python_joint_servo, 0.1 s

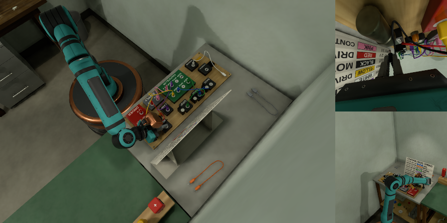R joints 3 9 112 63 77 -120, 692 160 65, 0 87 -50, -100 0 0, 11. Camera 1059 23 1019, -39 18 -90, 55 84 -7
arm.servo_j([0.053, 0.159, 1.962, 1.093, 1.347, -2.090])
arm.gripper.move(0.011)

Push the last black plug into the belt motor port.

arm.servo_j([0.054, 0.164, 1.969, 1.095, 1.343, -2.101])
arm.gripper.move(0.000)
